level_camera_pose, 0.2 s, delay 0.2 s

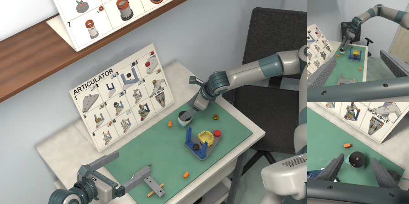R 115 1429 1131, -43 88 19, 41 0 91, 78. L -95 1174 716, 65 33 68, 76 -23 -61, 128. Camera 1522, -1 77 64, 100 2 0
R529857533457588519541500591078 L476794429565533568576477439128

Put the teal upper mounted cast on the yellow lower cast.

R527866533457588519541500591078 L476794429565533568576477438128
